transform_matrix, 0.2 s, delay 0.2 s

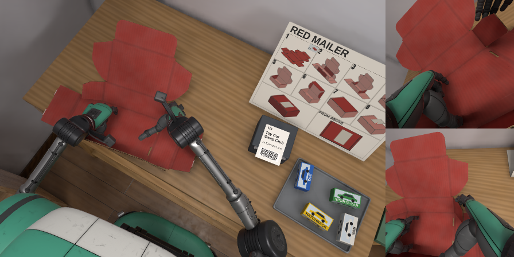R 452 158 107, -30 65 -70, 89 -8 -45, 96, tips 15 -36 106, 21 130 107, 3 131 109, -12 131 105, -30 123 85. L 407 312 16, 0 0 -100, -99 -11 0, 57, tips 15 2 124, 15 -96 125, 6 -44 74, -10 -40 66, -21 -39 60. Base. Camera 200 -77 960, 31 13 -94, 43 -90 2
right matrix: 0.346 0.890 -0.297 0.452 0.755 -0.077 0.651 0.158 0.557 -0.449 -0.699 0.107; gripper: 0.096; thumb: 0.015 -0.036 0.106; index: 0.021 0.130 0.107; middle: 0.003 0.131 0.109; ring: -0.012 0.131 0.105; little: -0.030 0.123 0.085
left matrix: 0.113 -0.994 0.004 0.407 -0.994 -0.113 -0.005 0.312 0.005 -0.004 -1.000 0.016; gripper: 0.057; thumb: 0.015 0.002 0.124; index: 0.015 -0.096 0.125; middle: 0.006 -0.044 0.074; ring: -0.010 -0.040 0.066; little: -0.021 -0.039 0.060
base: 0.000 0.000 0.000

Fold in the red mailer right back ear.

right matrix: 0.347 0.890 -0.297 0.452 0.755 -0.077 0.651 0.179 0.556 -0.450 -0.699 0.106; thumb: 0.015 -0.037 0.106; middle: 0.004 0.131 0.108; ring: -0.012 0.130 0.105; little: -0.031 0.125 0.084
left matrix: 0.113 -0.994 0.002 0.405 -0.994 -0.113 -0.005 0.313 0.005 -0.001 -1.000 0.000; gripper: 0.053; thumb: 0.016 -0.001 0.125; index: 0.016 -0.094 0.126; little: -0.022 -0.039 0.059
